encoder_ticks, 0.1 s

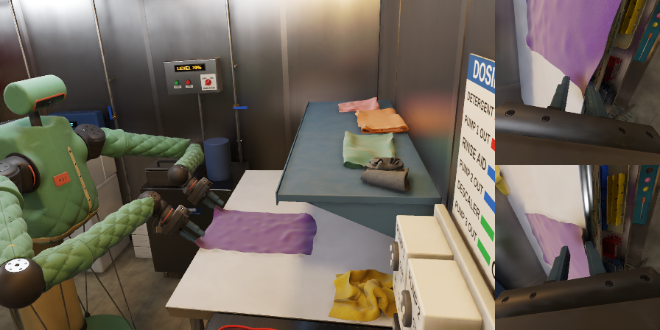R joints 77 44 -90 129 -152 78 -8, 717 -73 931, 75 12 -64, -64 -11 -76, 27. L joints 60 53 -72 134 22 -84 -14, 702 176 930, 78 -1 -62, -62 0 -78, 27. Torso joints 629. Base. Camera 1286 -1214 1646, -29 89 -34, 96 28 -8
2927,2552,1023,3519,314,2939,1951,27,2732,2651,1227,3570,2301,1094,1888,27,629,0,0,2048

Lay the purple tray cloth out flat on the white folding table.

2936,2552,1013,3521,315,2938,1958,24,2736,2652,1223,3571,2303,1094,1891,24,626,0,0,2048
